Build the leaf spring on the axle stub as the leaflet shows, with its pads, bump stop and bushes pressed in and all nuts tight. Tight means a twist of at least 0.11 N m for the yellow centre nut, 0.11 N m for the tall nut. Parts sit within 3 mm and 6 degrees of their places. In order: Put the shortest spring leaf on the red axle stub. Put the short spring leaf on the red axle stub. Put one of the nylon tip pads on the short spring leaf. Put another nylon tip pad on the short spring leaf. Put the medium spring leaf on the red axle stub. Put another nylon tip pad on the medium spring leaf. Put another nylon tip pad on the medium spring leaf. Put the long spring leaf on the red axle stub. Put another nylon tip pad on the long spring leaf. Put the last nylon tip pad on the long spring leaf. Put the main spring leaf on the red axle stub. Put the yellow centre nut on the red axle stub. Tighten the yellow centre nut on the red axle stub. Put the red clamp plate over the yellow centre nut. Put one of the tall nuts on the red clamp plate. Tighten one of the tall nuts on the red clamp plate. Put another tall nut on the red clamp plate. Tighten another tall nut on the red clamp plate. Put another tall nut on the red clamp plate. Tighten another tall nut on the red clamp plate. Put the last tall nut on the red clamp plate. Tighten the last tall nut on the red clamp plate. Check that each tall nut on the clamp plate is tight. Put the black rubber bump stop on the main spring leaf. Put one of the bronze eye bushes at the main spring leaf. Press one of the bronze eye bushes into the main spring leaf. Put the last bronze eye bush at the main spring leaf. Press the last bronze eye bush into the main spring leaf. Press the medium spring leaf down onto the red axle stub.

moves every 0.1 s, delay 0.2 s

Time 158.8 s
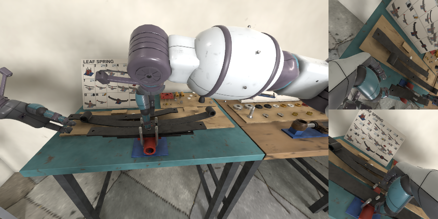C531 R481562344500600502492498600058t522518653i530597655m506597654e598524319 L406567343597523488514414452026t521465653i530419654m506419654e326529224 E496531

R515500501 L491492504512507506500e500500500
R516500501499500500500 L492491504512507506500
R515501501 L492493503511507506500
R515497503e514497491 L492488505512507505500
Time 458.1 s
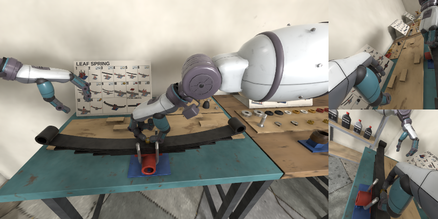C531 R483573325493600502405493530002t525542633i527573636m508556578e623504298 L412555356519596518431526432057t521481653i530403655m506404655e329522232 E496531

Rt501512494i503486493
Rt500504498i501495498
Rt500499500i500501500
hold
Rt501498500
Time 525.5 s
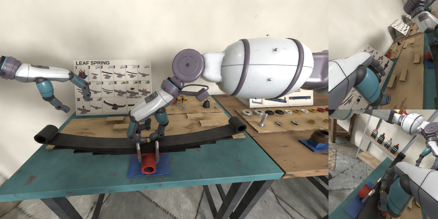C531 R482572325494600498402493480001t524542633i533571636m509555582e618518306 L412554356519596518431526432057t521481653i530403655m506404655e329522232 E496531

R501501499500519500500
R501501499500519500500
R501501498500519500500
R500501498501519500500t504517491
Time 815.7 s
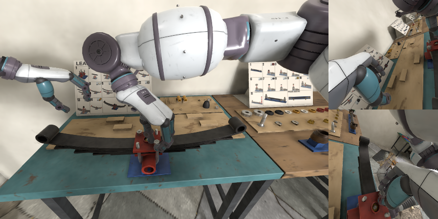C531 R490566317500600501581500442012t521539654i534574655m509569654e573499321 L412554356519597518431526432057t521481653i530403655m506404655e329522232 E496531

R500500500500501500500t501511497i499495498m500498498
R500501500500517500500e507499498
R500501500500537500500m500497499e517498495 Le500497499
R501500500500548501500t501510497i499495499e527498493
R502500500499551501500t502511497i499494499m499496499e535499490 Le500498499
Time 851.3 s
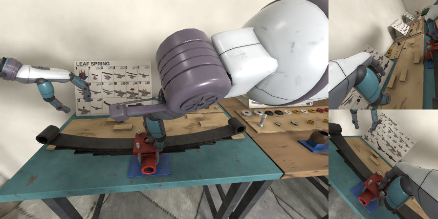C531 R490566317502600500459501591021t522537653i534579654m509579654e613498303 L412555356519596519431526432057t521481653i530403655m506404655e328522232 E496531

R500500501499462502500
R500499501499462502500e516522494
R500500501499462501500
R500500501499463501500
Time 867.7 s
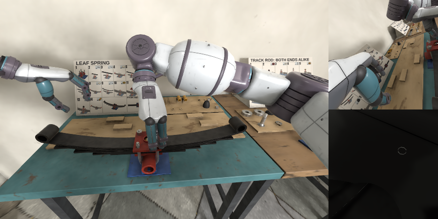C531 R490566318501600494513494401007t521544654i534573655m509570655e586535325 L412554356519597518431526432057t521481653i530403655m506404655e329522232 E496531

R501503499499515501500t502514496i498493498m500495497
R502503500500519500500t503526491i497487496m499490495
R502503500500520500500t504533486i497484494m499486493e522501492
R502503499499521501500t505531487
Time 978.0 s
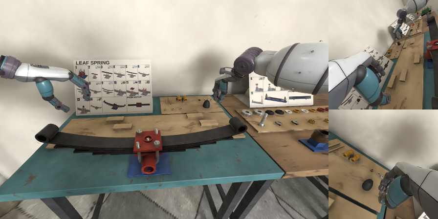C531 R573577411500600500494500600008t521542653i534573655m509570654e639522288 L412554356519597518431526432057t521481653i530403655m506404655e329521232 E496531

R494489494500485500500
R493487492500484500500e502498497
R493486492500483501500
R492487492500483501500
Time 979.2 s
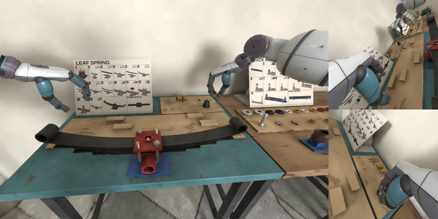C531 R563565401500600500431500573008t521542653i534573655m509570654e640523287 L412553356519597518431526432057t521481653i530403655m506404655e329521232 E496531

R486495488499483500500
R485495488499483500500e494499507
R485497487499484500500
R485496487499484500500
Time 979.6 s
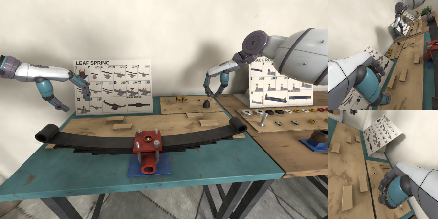C531 R557563396500600501415500553008t521542653i534573655m509570654e638524289 L412553356519597518431526432057t521481653i530403655m506404655e329521232 E496531

R486497487499483500500
R487496487499483500500
R487495486499483500500e492499508
R486495486500483500500
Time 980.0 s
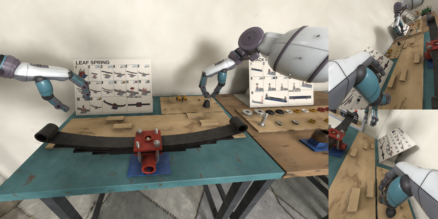C531 R551561390500600500405500531008t521542653i534573655m509570654e636524292 L412553356519597518431526432057t521481653i530403655m506404655e329521232 E496531

R485495487500483500500
R485496488499483500500
R485496488499483500500
R486496487499483500500e488497511
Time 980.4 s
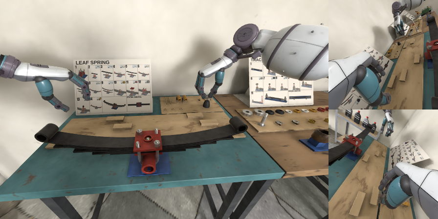C531 R545559384500600501400500507008t521542653i534573655m509570654e633525296 L412553356519597518431526432057t521481653i530403655m506404655e329521232 E496531

R486496487499483500500 Le500500500
R486496487499483500500
R485495486500483500500
R485498485499483499500
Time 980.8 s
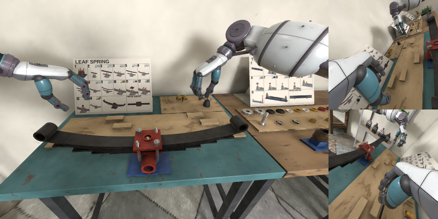C531 R539557378500600500402500481008t521542653i534573655m509570654e628523300 L412552356519597518431526432057t521481653i530403655m506404655e329521232 E496531

R484498486499483500500
R483498486499483500500
R484499486500483500500
R483498485500483499500
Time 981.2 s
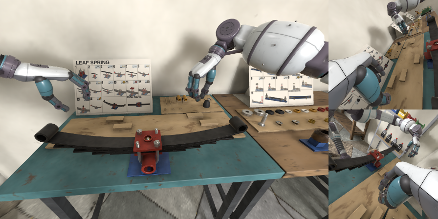C531 R532556373500600500409500457008t521542653i534573655m509570654e622524304 L412553356519597518431526432057t521481653i530403655m506404655e329521232 E496531

R483498485499484499500e484495510
R483498486499484500500
R484498485500483500500
R484501484500483500500
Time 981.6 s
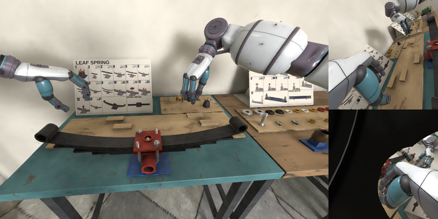C531 R525556367500600500423500437008t521542653i534573655m509570654e616524309 L412554356519597518431526432057t521481653i530403655m506404655e329521232 E496531

R484499486499483500500i500497499m499497498
R483499486499483499500e482497510
R483498486500483499500
R483498484500483500500m500499500
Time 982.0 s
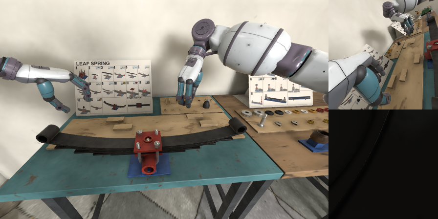C531 R518556360500600500441500419008t521542653i534573655m509569654e610525313 L412554356519597518431526432057t521481653i530403655m506404655e329522232 E496531

R483498485500483500500
R483499485499483500500e481497509
R482499485499483500500
R482499485500483499500
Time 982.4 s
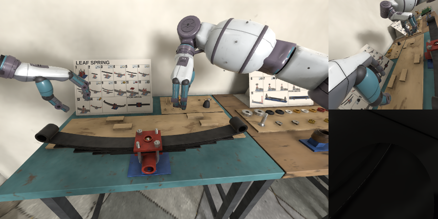C531 R511554354500600501463500407008t521543653i534573654m508569654e603524317 L412553356519597518431526432057t521481653i530403655m506404655e329521232 E496531

R481499484500483499500e479496508
R481499484500483500500e480489506
R481500484500483500500e481482504
R482501483500483500500e482479503
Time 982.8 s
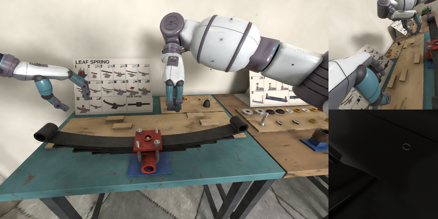C531 R504553347500600500487500401008t521543653i534573654m508569654e594522320 L412553356519597518431526432057t521481653i530403655m506404655e329521232 E496531

R484503483500484499500e483478501
R485503483500484500500e484478500
R486505483499485500500e484480500
R487503485499487500500
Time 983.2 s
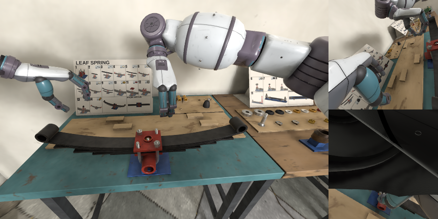C531 R496554340500600501512501401008t521543653i534573654m508569654e587514321 L412553356519596518431526432057t521481653i530403655m506404655e329521232 E496531

R489502487500488500500
R492506489500490500500e489493501
R494506493500492500500e492486498
R496507495500494500500e494489498
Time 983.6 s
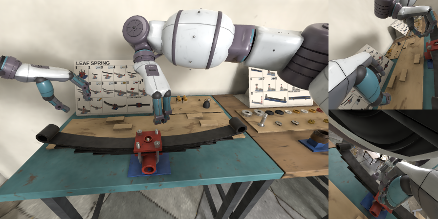C531 R491556334500600500532500405008t521543653i534573654m508569654e580510323 L412554356519597518431526432057t521481653i530403655m506404655e329521232 E496531

R497508497
R498507498500498500500
hold
hold
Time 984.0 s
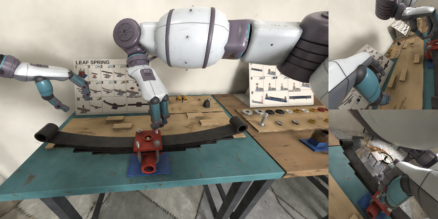C531 R489559331500600500540500408008t521543653i534573654m508569654e577505322 L412553356519597518431526432057t521481653i530403655m506404655e329521232 E496531

hold
R501501500
R501502501
R501503501
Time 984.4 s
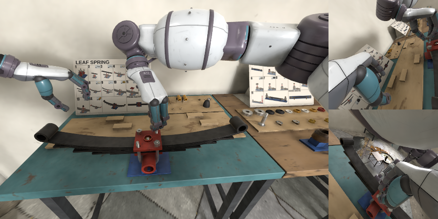C531 R489559331500600500541500409008t521543653i534573654m508569654e577505322 L412553356519596518431526432057t521481653i530403655m506404655e329521232 E496531

R501503500
R501503499
R501503500
R501504500
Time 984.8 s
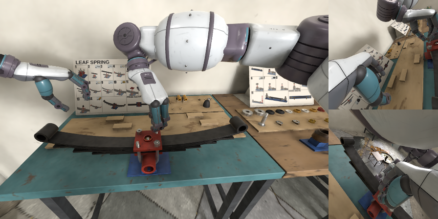C531 R489560331500600500541500409008t521543653i534573654m508569654e578506322 L412553356519597518431526432057t521481653i530403655m506404655e329521232 E496531

R501504500
hold
hold
hold
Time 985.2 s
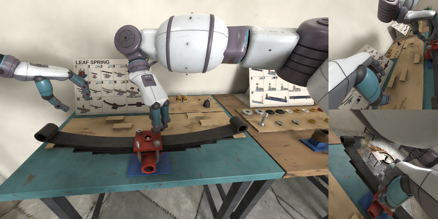C531 R489562331500600500541500409007t521543653i534573654m508569654e578507322 L412553356519597518431526432057t521481653i530403655m506404655e329521232 E496531

R500501500
R500503500e499498500
R500504500
R499503500
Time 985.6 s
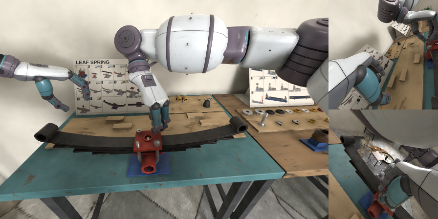C531 R489562331500600500541500409007t521543653i534573654m508569654e578507322 L412553356519597518431526432057t521481653i530403655m506404655e329521232 E496531

R499504500
R499504500
hold
hold
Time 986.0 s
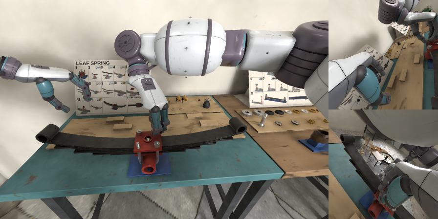C531 R489565332500600500541500409008t521542653i534573654m508569654e578508323 L412554356519597518431526432057t521481653i530403655m506404655e329521232 E496531

R501501500500519500500t501506498i499496499e514499496
R501501500500537500500t501512496i498494498m500496498e529498491
R502501499500546501500t501516495i498492497m500495497e537498488
R502501499500546501500t502516495i498492497
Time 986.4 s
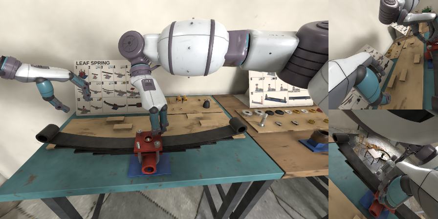C531 R489565332501600500524500403007t521543653i534573654m508569654e580508322 L412554356519596518431526432057t521481653i530403655m506404655e329521232 E496531

R502501499500547501500m500495498e544497482
R502501498500547501500e546494478
R502501498500547501500e547503478
R502501499499546502500
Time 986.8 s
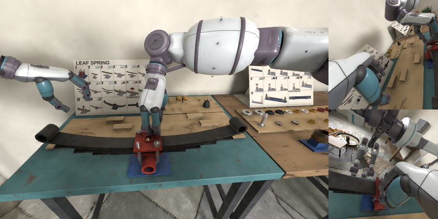C531 R489565331501600501459501409006t520543652i533572654m509568653e595507317 L412554356519596518431526432057t521481653i530403655m506404655e329521232 E496531

R502501498499546502500
R502501498500547501500e537483470
R501501498500546501500
R501501498500544501500e521465468
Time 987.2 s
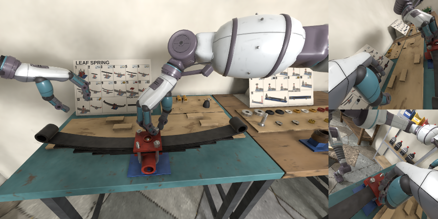C531 R489565331501600500411501454006t520543652i533572654m509568654e612506307 L412553356519596518431526432057t521481653i530403655m506404655e329521232 E496531

R501501498500540501500
R500501498500536501500e502455473
R499501498501533501500
R499501498501531500500e492465482
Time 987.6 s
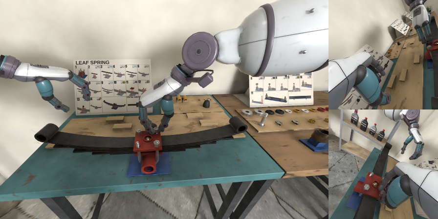C531 R489565331501600499401501514006t520544652i533572654m509568654e620492295 L412553356519596518431526432057t521481653i530403655m506404655e329521232 E496531

R499501498500529500500e495485492
R499501498500528500500e497495499
R499501498500530500500e495501505
R498501499500533500500e493510512
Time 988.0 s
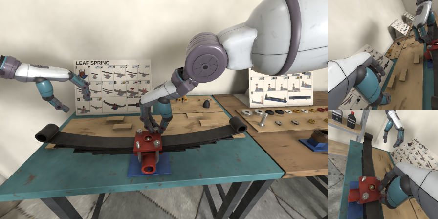C531 R490565331500600499416501555006t520544652i533572654m509568654e618479288 L412553356519596518431526432057t521481653i530403655m506404655e329522232 E496531

R498501499501535500500e490516520
R498500499501540500500e482520528
R499500500500544500500e472524536
R498501500500546499500e463529541
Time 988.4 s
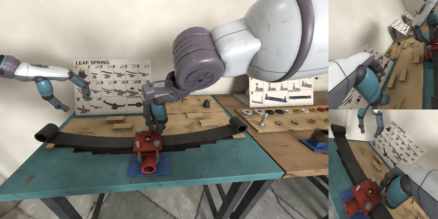C531 R489565331500600500451500587006t520544652i533572654m509569654e615482292 L412553356519597518431526432057t521481653i530403655m506404655e329522232 E496531

R498501501500546499500e455521537
R499501500500547499500
R499500500500547499500
R499500500500546498500e446477511
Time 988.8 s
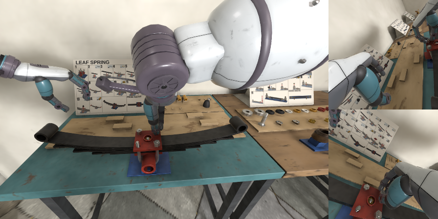C531 R489564331499600499515501599006t521544652i533572654m509568654e602491307 L412553356519597518431526432057t521481653i530403655m506404655e329521232 E496531

R499501501500546498500e449478508
R499500501500547499500
R499500501500543499500e463489504
R500500501500526499500
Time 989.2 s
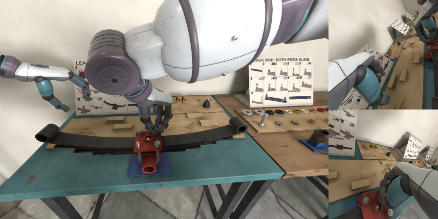C531 R489565331499600500574501568006t521544652i534572654m509568654e582486313 L412553356519597518431526432057t521481653i530403655m506404655e329521232 E496531

R500500500
R501500500500502499500
hold
hold
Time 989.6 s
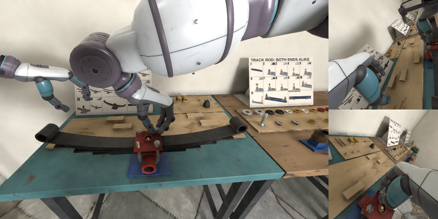C531 R489565331499600500591500542006t521544652i534572654m509568654e573483313 L412553356519597518431526432057t521481653i530403655m506404655e329521232 E496531

Rt502511497i499494498m500497498
Rt500503499i500498499m500499499
Rt500499500i500501500m500501500
hold
Rt500499500i499501500m500501500
Ri500501500m500502500
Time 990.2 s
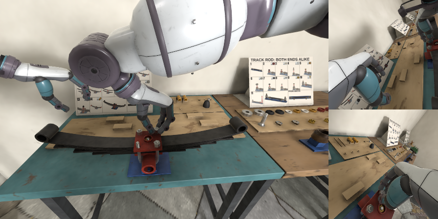C531 R489565331500600500591500541009t521542653i534574654m509569654e572483314 L412553356519596518431526432057t521481653i530403655m506404655e329521232 E496531

Rt500497500i500503500m500504500
Rt500495500i500506500m500509501
Rt500494500i500506500m500509501
Rt500497500i500503500
Ri500500501m500502500
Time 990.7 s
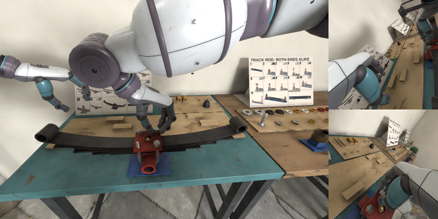C531 R489565331500600500591500541018t521538653i534578654m509575654e572483313 L412553356519597518431526432057t521481653i530403655m506404655e329521232 E496531

Rt500500501
R500500500500495500500i500499500e503497498
R500499500500475500500
R500499500500456500500e534502492
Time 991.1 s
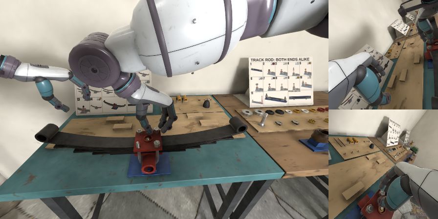C531 R489564331500600500591500541023t521536653i534580655m509579654e572483313 L412553356519596518431526432057t521481653i530403655m506404655e329521232 E496531

R501500499500446501500
R502500499500444501500e556513487
R501500500500444501500
R501500500500445501500e563525482
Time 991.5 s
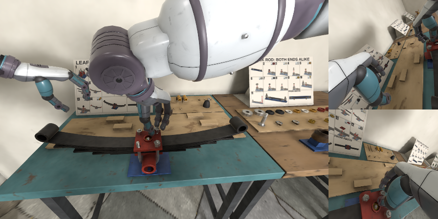C531 R489564331500600499549501587022t522537654i534579654m509579654e584484311 L412553356519596518431526432057t521481653i530403655m506404655e329521232 E496531

R501501500500448501500
R500500501501450502500e554531480
R500500500500454502500
R501499500500458502500e537527485
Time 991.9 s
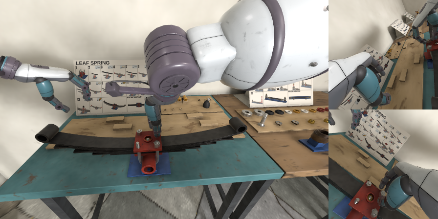C531 R489565331502600499475501597022t521537654i534579654m509579654e608493304 L412554356519596519431526432057t521481653i530403655m506404655e329521232 E496531

R500499501499460502500
R500500501499461502500
R500500500499462502500e512523498
R500499500499463502500
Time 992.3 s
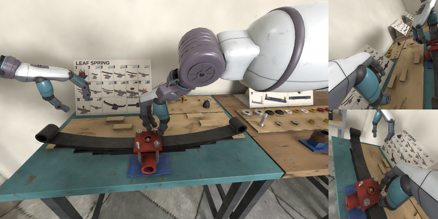C531 R489565331502600500424501565022t521537654i534579654m509579654e622504299 L412553356519596519431526432057t521481653i530403655m506404655e329521232 E496531

R500499500499463501500
R500500500499462501500
R500500501499461501500e486525516
R500501501499458500500
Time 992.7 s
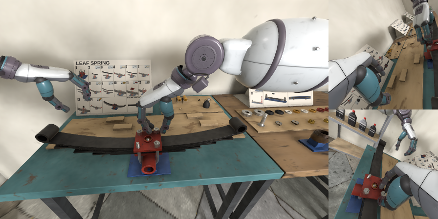C531 R489564331501600501401501516022t521537654i534579654m509579654e625513300 L412554356519597518431526432057t521481653i530403655m506404655e329521232 E496531

R499501501499455500500e471521525
R498501501499451499500
R499501501499448499500e454514530
R498499500499445499500
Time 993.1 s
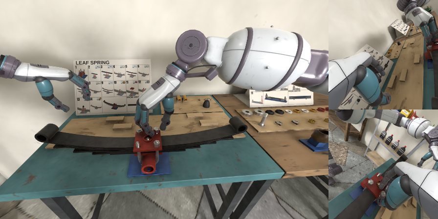C531 R489564331499600501410500455022t521537654i534579654m509579654e617522308 L412553356518597518431526432057t521481653i530403655m506404655e329521232 E496531

R498499499499444499500e445505527
R498501499499444498500
R499500499500444498500e447494519
R498501499501444498500e453469512
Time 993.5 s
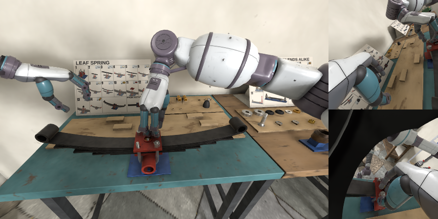C531 R489565331498600500469500405022t521537654i534579654m509579654e598529319 L412554356519597518431526432057t521481653i530403655m506404655e329522232 E496531

R498500499501444498500e458442503 Le500504501
R499500499501445498500e463435496
R500501500501447498500e467434490
R501501500501460498500e477453491
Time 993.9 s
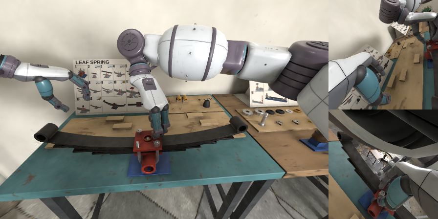C531 R489564331498600500547501412021t521537654i534579654m509578654e580517324 L412553356519597518431526432057t521481653i530403655m506404655e329521232 E496531

R501499500501481498500
R501500500500495499500
hold
Rt500501499
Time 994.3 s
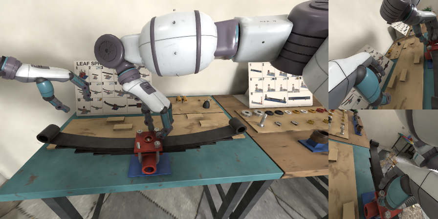C531 R489566331500600500581500441022t521537654i534579654m509579654e571500322 L412554356519596519431526432057t521481653i530403655m506404655e329522232 E496531

Rt500505499i500497500m500497500
Rt500505500i500496500m500496500
Ri500496500m500496500
Rt500498500i500496500m500496500
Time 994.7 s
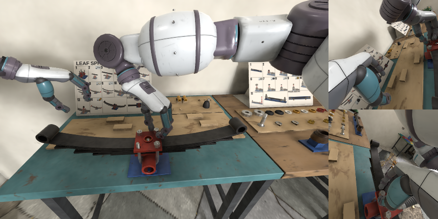C531 R489566331500600500581500442018t522539653i534578654m509578654e570500322 L412554356519596518431526432057t521481653i530403655m506404655e329522232 E496531

Ri500496500m500496500
Ri500495500m500496500
Ri500495500m500495500
Ri500501500m500495500
Rm500495500
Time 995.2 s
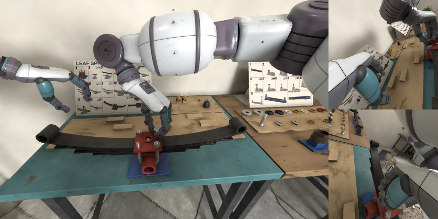C531 R489566331500600500581500442013t521538653i534573655m509572654e570500322 L412554356519597518431526432057t521481653i530403655m506404655e329522232 E496531

Ri499498499m501500500
Rt500507499i499493499m500498499
Rt501514497i498490498m500496497
Rt501517495i498489497m499493496
